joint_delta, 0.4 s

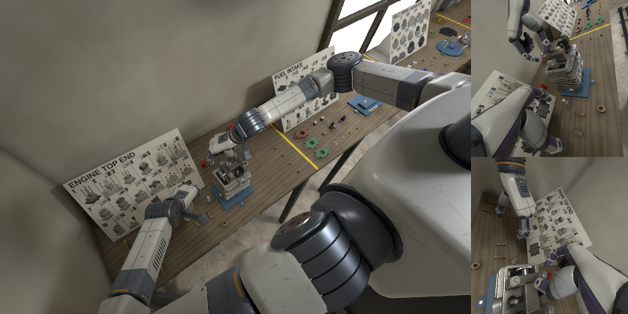R joints 69 11 -99 91 44 -48 42, 485 131 226, 0 0 -100, 59 80 0, 14, tips 35 28 121, 24 69 123, 7 44 74, -10 40 66, -21 39 60. L joints 19 72 -55 109 72 -29 -19, 418 298 169, 0 0 -100, -67 74 0, 81, tips 15 2 124, 24 -95 125, 6 -95 125, -10 -40 66, -22 -39 59. Torso joints 939. Base. Camera 88 344 950, 44 -31 -84, -58 -82 0

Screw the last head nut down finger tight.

R499499499496500501499504t483497504i498499502m500500500r500500499l501500500 L501498500497505499495501t500500500m500500500r500500499l501501500 B500500500
